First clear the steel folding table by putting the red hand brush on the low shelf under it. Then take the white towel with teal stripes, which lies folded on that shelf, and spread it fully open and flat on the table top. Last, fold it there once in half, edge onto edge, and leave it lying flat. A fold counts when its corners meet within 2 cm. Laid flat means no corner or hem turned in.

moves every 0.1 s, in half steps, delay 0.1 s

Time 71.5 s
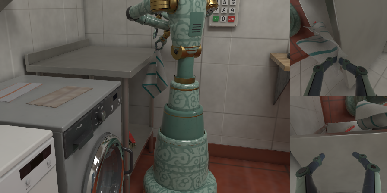C518 R521559753483599503477500403050t500469596i500530597e586534733 L523572708450581531431441541000t500503593i500497596e487517685

hold
hold
hold
hold
hold
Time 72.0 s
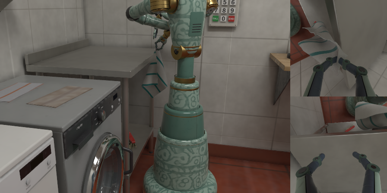C518 R521559753483599503477500403050t500469596i500530597e586534733 L523572708450581531431441541000t500503593i500497596e487517685

hold
hold
hold
hold
hold
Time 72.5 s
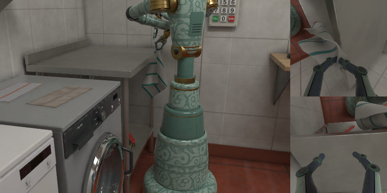C518 R521559753483599503477500403050t500469596i500530597e586534733 L523572708450581531431441541000t500503593i500497596e487517685

hold
hold
hold
hold
hold
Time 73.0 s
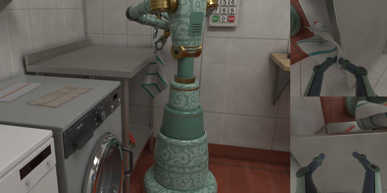C518 R521559753483599503477500403050t500469596i500530597e586534733 L523572708450581531431441541000t500503593i500497596e487517685

hold
L500502500487504500500
L500506500475510499500
L502506499470514499500
L499506498470514498500
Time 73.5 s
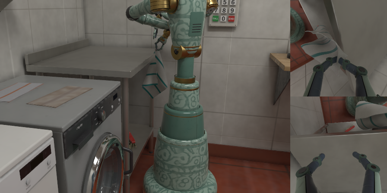C518 R521559753483599503477500403050t500469596i500530597e586534733 L523574708451585521433448554000t500503593i500497596e487516685

L499506498470512498500
L499504498472512499500
L502502499484508499500
hold
hold
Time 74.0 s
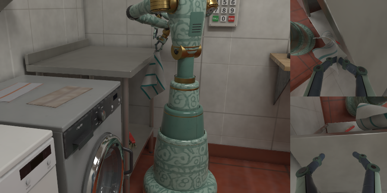C518 R521559753483599503477500403050t500469596i500530597e586534733 L523575708454588509438460567000t500503593i500497596e487516685

L500498496500500500500
hold
hold
hold
hold
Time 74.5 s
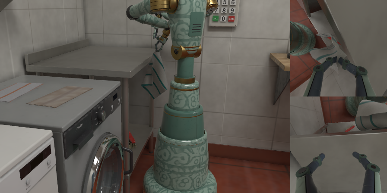C518 R521559753483599503477500403050t500469596i500530597e586534733 L523575708454588509438461567000t500503593i500497596e487516685

hold
hold
hold
hold
hold
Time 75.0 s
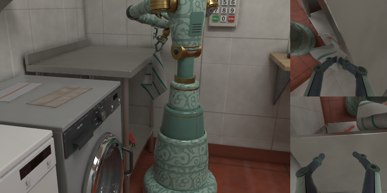C518 R521559753483599503477500403050t500469596i500530597e586534733 L523575708454588509438460567000t500503593i500497595e487516685

L480508501
L459518503
L450522503
L450520503
L452516502503498501500
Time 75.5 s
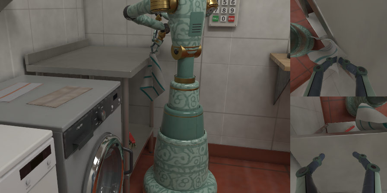C518 R520559753483599503477500403050t500469596i500530597e586534733 L514579709454588509437461567000t500503593i500497595e481516681

L453512500505496502500
L452508498510494502500
L451504496511494503500
L453502495511494503500
L453502497510492502500
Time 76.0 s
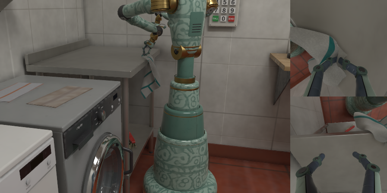C518 R520559753483599503477500403050t500469596i500530597e586534733 L501582710451586513435454561000t500503593i500497596e474515675

L451502496510490502500
L446502496510488502500
L442502496510486502500
L442500496510486502500
L442500496509486500500
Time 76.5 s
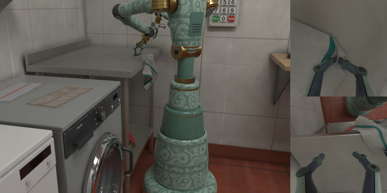C518 R520559753483599503477500403050t500469596i500530597e586534733 L486582709449584515430448549000t500502593i500497596e467514666

L441500494509486500500
L441498494509486500500e485492476
L446498496507486501500
L467498497504490500500
hold
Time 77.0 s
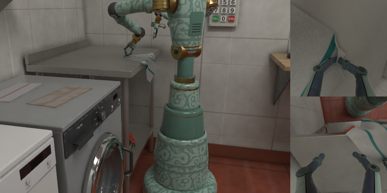C518 R520559753483599503477500403050t500469596i500530597e586534733 L472582708447584514424446537000t500502593i500497596e463512659

hold
hold
hold
hold
L504500498
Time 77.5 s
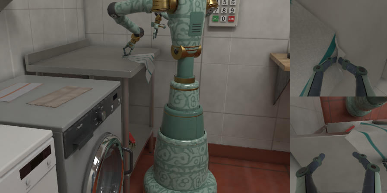C518 R520559753483599503477500403050t500469596i500530597e586534733 L472582708447584514424446537000t500502593i500497596e463512659

hold
hold
L502498499
hold
hold
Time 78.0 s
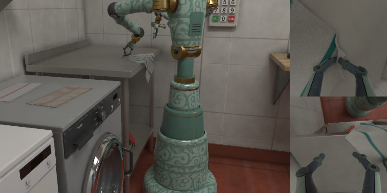C518 R520559753483599503477500403050t500469596i500530597e586534733 L472582708447584514424446537000t500502593i500497596e463512660

hold
hold
hold
hold
hold
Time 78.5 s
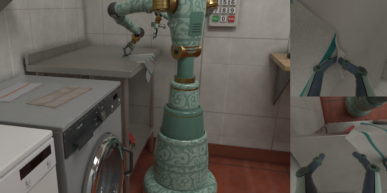C518 R520559753483599503477500403050t500469596i500530597e586534733 L472582709447584514424446537000t500502593i500497596e463512660

hold
hold
hold
hold
hold
L497498499
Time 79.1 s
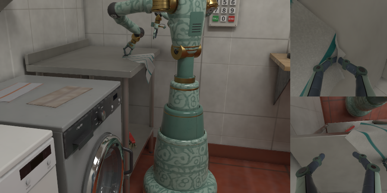C518 R520559753483599503477500403050t500469596i500530597e586534733 L472582709447584514424446537000t500502593i500497596e463512660

L471498501502496499500
L443498503504492495500
L429500503506490495500
L427498502506492495500
L428498504505492493500
